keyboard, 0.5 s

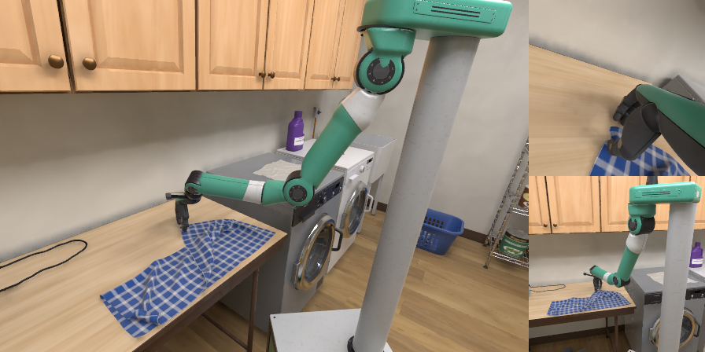R -296 633 1048, -3 100 -3, -45 1 89, 42, tips 21 27 153, 30 89 154, 6 89 154. Camera 1393, 3 35 94, 100 -8 0

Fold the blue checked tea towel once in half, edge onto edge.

> d2 s6 x17 thumb -1 6 0 index 0 -8 0 middle 0 -8 0
